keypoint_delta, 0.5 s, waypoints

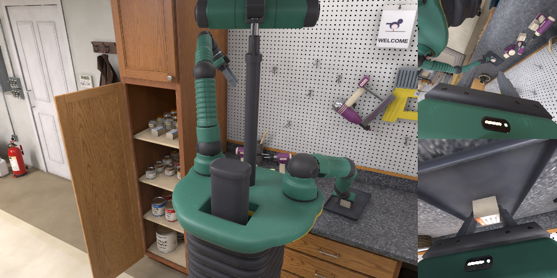R 788 1050 1522, 45 69 56, -78 0 62, 55. L 124 352 1550, 56 82 -12, 21 0 98, 57. Base. Camera 1989, -1 39 92, 100 2 0

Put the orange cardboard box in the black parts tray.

R501501498496500503504500497 L499500499500499500500500500 B500500500
